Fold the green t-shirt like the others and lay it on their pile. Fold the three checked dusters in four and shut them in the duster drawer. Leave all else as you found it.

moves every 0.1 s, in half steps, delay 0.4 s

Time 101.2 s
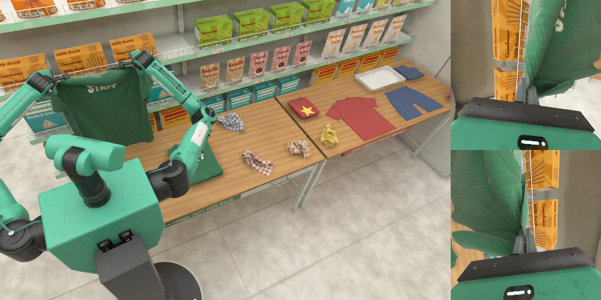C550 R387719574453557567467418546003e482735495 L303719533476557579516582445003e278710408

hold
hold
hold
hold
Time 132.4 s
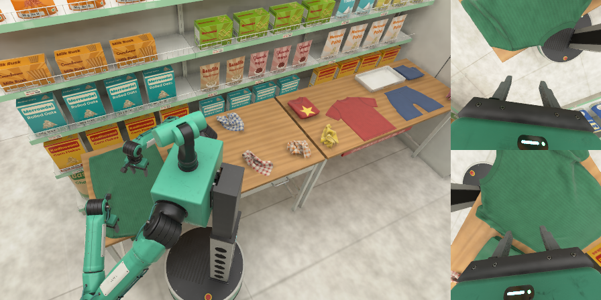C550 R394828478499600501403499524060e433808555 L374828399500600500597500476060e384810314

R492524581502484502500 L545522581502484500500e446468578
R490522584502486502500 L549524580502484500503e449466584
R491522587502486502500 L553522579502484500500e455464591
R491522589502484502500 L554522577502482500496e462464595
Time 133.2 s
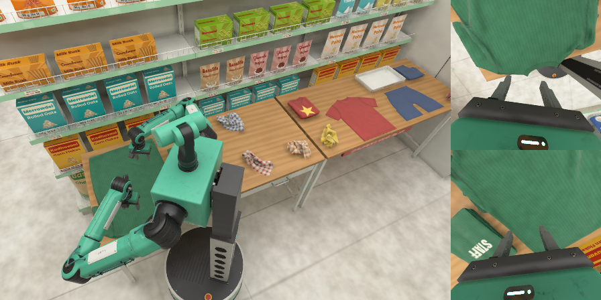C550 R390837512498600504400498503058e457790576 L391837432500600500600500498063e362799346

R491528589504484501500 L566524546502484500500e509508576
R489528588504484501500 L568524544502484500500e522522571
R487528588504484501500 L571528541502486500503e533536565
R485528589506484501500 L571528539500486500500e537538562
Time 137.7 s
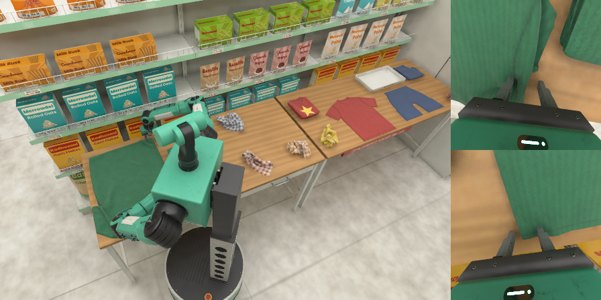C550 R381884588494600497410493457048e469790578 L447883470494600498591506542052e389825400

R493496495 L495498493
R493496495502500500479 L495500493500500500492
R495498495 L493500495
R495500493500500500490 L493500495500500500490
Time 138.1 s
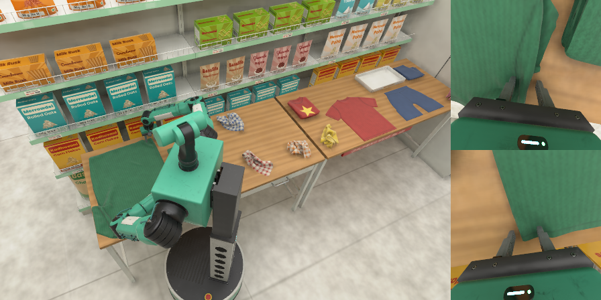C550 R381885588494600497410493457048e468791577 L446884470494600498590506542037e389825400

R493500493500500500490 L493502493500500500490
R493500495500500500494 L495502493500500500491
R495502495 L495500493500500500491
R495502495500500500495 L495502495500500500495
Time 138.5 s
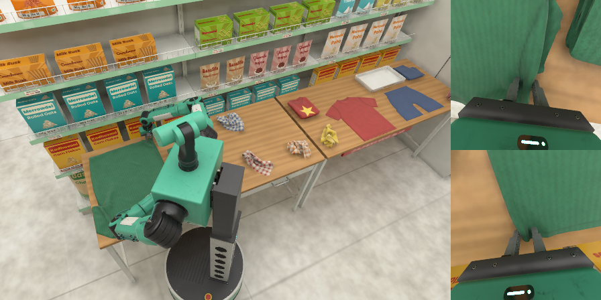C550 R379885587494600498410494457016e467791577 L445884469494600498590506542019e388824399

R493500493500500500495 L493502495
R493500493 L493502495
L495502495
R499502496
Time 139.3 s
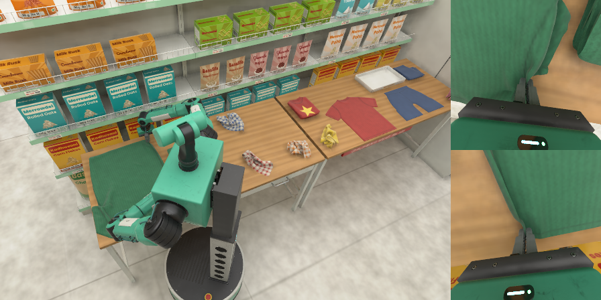C550 R376885586494600497410494457003e464793576 L442884467495600498590506542004e386824397

R500482498506500499500 L497480495502500498500
R495470497507502496500 L493470493503500493500
R492462491507502495500 L490462490504500491500
R486462491509500492500 L485460489504500491500
R484466489510500490500 L479466486504500489500
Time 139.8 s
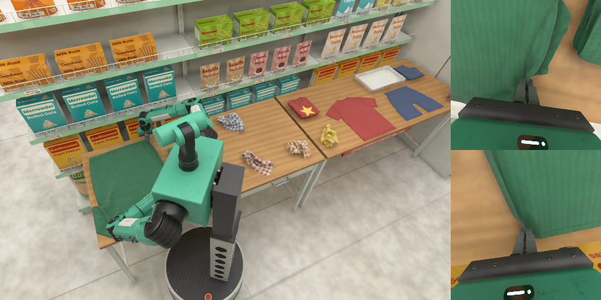C550 R376884586494600498410494457003e464792576 L442883467495600498590506542004e385824397

R479472488510500490500 L475470485506500489500
R477476486510502490500 L472472483506500489500
R475478485509502492500 L472478481506500489500
R473482485509500492500 L469482480504500489500
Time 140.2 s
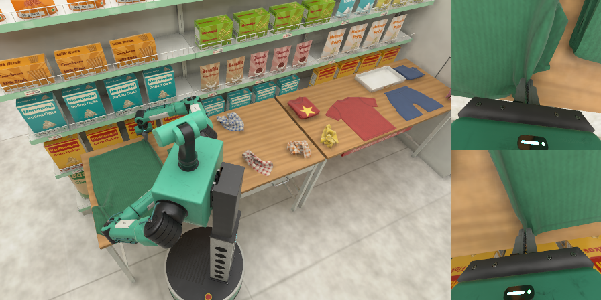C550 R374878585498600503410500457003e462790577 L439876466500600501591500542004e381821392

R472486483508500490500 L467486478504500489500
R472492481510500490500 L463492479506500489500
R472498481510502490500 L465500478508500488500
R472504483510502490500 L467504480507500486500
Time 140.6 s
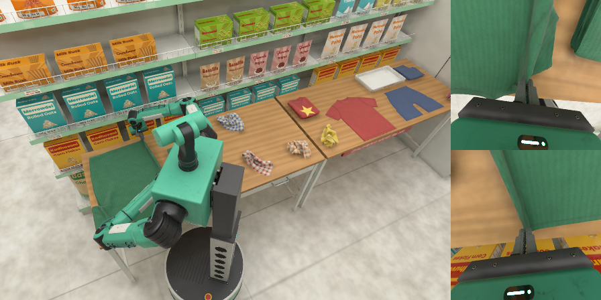C550 R369873583505599510409509459003e455791575 L433870463509600504590490542004e376819383

R473508485510502490500 L470510482505500487500
R472510483510500490500 L470518482506500489500
R474510483510500490500 L470520482506500489500
R476512482510502490500 L470520482506498489500
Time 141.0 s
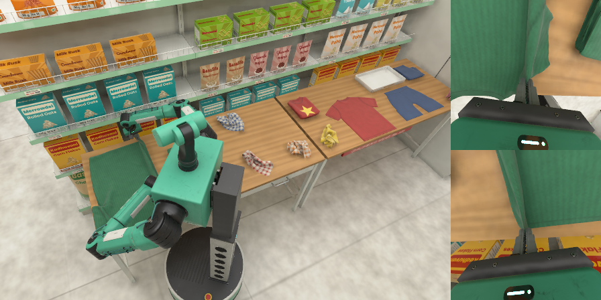C550 R363872579513598516410518460003e445792571 L425869458517598508589481542004e372817372

R476516484508502490500 L470522482506498489500
R476520484506502491500 L472524483506500489500
R479520486506500491500 L477522486504500491500
R483516487505500493500 L482520489505500493500
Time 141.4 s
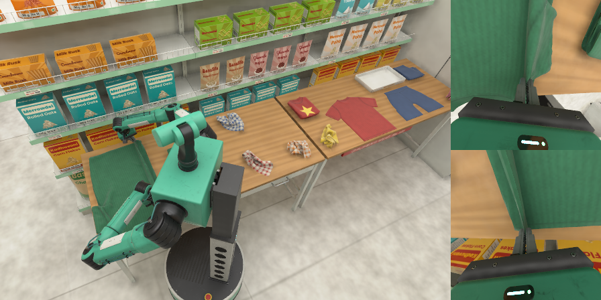C550 R357875576520595523412528462003e435795564 L418872455526596512587471540004e371816361

R488512492503500495500 L488518492503500495500
R493508495504500497500 L493512493501500496500
hold
L500500498
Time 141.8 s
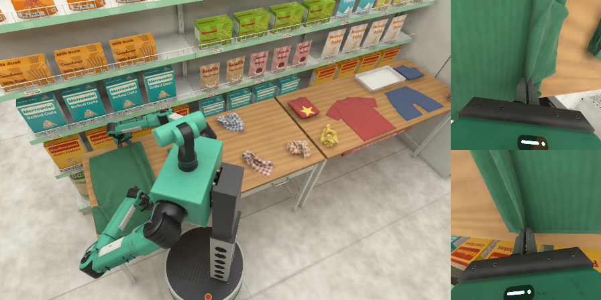C550 R351879574528592527414537465003e424797555 L412877452534593516584463540004e372816353

hold
hold
hold
hold
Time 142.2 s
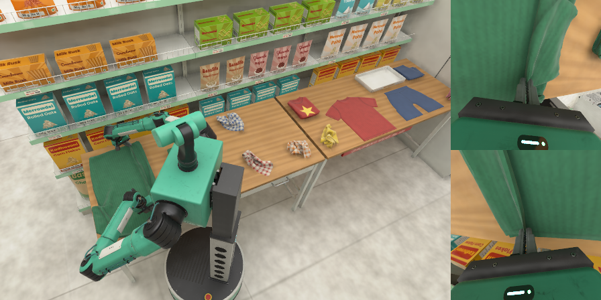C550 R349882573530591529415539466003e420798550 L410880451536592517583460539004e373816351

R495498493 L502500500502500500500
R488500490 L502502502
R484500489 L502504502
R485500489500500500500 L502504502500502500500
hold
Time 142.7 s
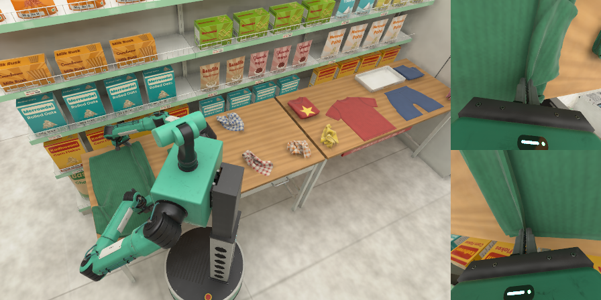C550 R349881573530591529415539466003e420798551 L410880451536592517583460539004e373816351

R499498496
hold
hold
hold
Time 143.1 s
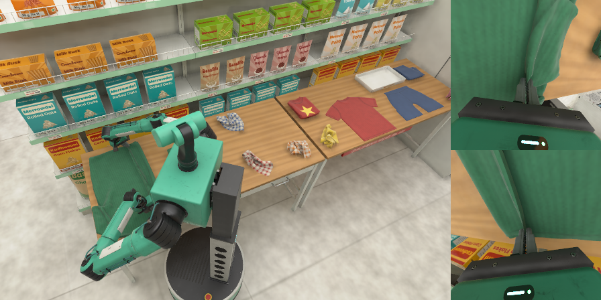C550 R346882571530591529415539466003e416799547 L410881451537591517583460539004e373817352

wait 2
R502494500500500500519 L498494492502498502518
R502490500500500500527 L494488489502498502526
R497488496 L494488491
R493488493 L493486493498500500500
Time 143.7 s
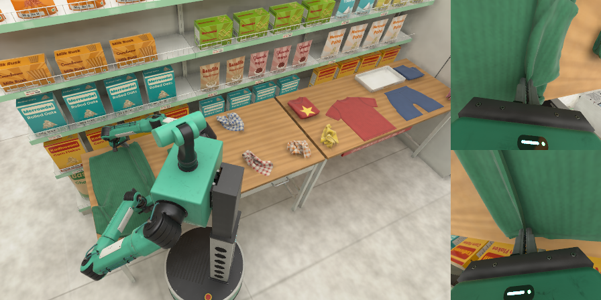C550 R345882571530591529415539465003e415799546 L410881452537591517583460538004e373817352

R485484489 L490476490496500503500
R480474484498500502505e479484488 L485462489495500507506
R481454477495500507500e493476507 L488444490493500516500
R485438478494500509504e509476527 L497432496490500522504
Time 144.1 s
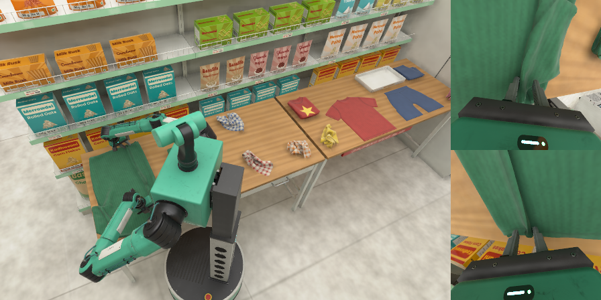C550 R345881571530591529415539465030e415798546 L409880450536592518583460539030e372816350

R497434476492498512500e524480540 L523438512489500525500
R507434472491498514504 L546452525488500523504
R512434469489498515500 L558466533488500523500
R515434464489498515500 L560476535488500523500
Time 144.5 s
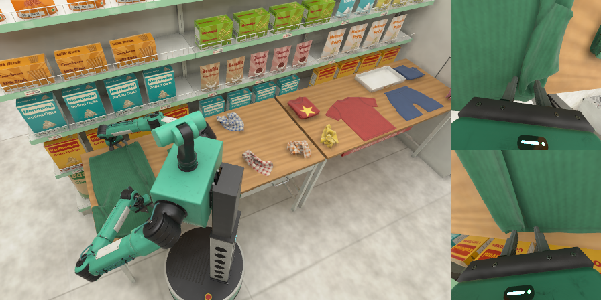C550 R341877568529592528414538465035e414795547 L406874449532593516584464540036e369811350

R521432461489498515500 L555488530490500520500
R525428460491498514504 L548496525493500518500
R533430459490500512500 L543502522495500513500
R538434456490500510500e541482533 L538502519495500513505
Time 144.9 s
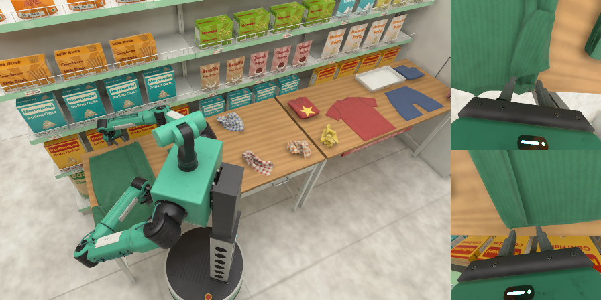C550 R341862562518596521411526461043e422791557 L413861453513599507589485543044e366809365

R543438459492500510500e543480530 L532506516493500514500
R545440460492498510500 L527508515494500511497
R543450461492498510500 L523508512496500511500
R540460465493500507503 L515510505496500509500
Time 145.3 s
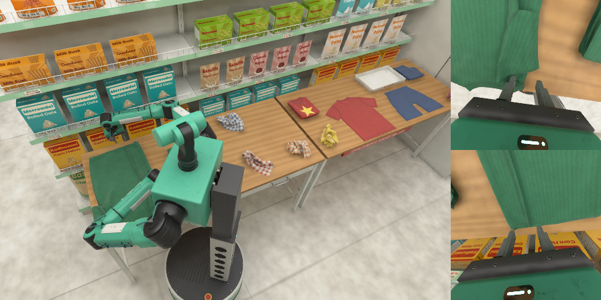C550 R346847554508599515410513459047e432788566 L424860460500600501590500543044e369811384

R531470473495500505500 L509508502495500507500
R522478479497500505500 L504508501497500505500
R511488485496500503500
hold
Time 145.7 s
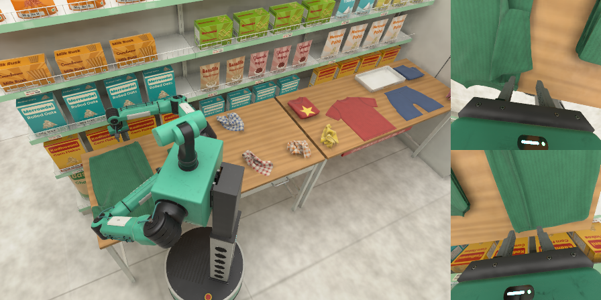C550 R355835546499600509410503457047e442784572 L430862463491599496590510543046e374811395

hold
L502498498
hold
hold
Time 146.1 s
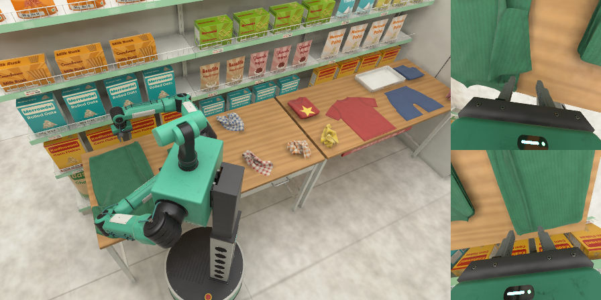C550 R360830542496600506410499457050e447783575 L431864464487599494589514543046e376812398

L500520502
L498544509502500500503
L498554509502500498500
L499554504502502498495
L500556500
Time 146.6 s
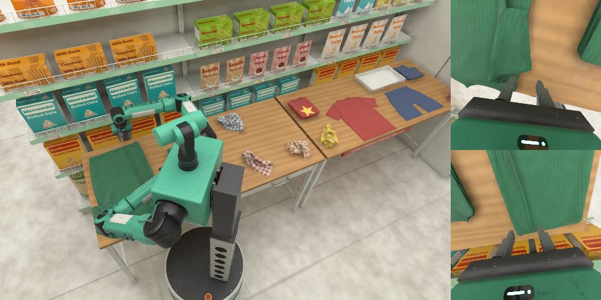C550 R360830542496600506410499457050e447783575 L431864464487599494589514543046e376812398

L502554498
L502532498
L500510498
hold
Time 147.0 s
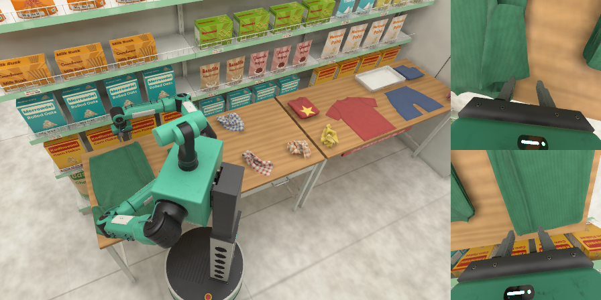C550 R360831542496600506410499457050e447783575 L430874466488599495590513542044e378815397

L502498498
hold
hold
hold
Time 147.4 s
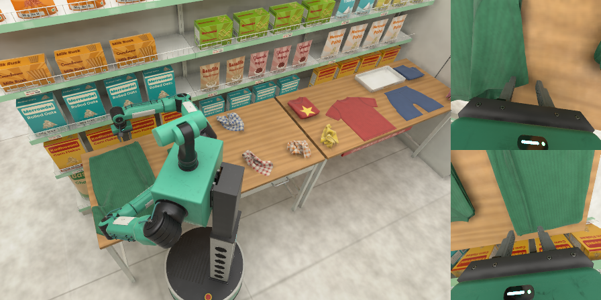C550 R360830542496600506410499457050e447783575 L430882466488599495590513542044e379817396

L500498500
L500500500
L500502498
hold
L500502498498498500494
L497500496
L497500496500500500491
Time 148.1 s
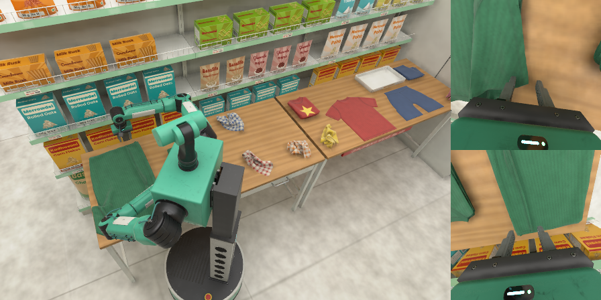C550 R360830542496600506410499457050e447783575 L430882466488599495590513542044e379817396

L495500495
L495500495500500500493
L495498495
L495498495500500500490
